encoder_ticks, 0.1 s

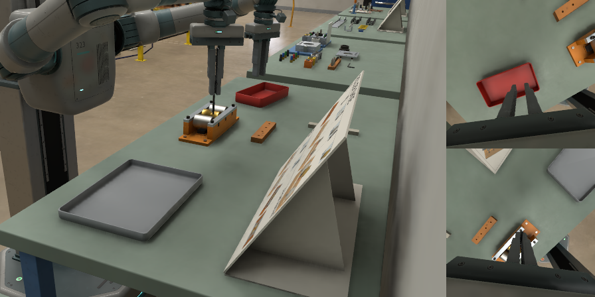R joints 117 23 -97 100 -65 90 -49, 554 -59 148, 1 1 -100, -83 -56 -1, 4. L joints 106 59 -87 107 -76 104 -154, 543 361 108, -1 0 -100, -41 -91 1, 22. Torso joints 545. Base. Camera 986 -1111 467, -33 86 -39, 93 38 5
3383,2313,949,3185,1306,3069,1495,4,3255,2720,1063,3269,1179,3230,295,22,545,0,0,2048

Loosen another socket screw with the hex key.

3387,2320,944,3188,1308,3069,1526,0,3255,2720,1062,3269,1178,3230,295,22,545,0,0,2048
